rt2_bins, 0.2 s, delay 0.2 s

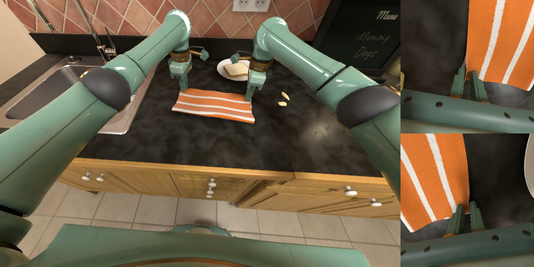R 623 -158 15, 0 0 -100, 99 -16 0, 13. L 660 109 18, 0 0 -100, -98 17 0, 13. Camera 165 5 383, 58 4 -82, 7 -100 0

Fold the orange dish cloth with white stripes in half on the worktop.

0 126 128 127 128 128 128 255 126 128 128 128 128 128 255
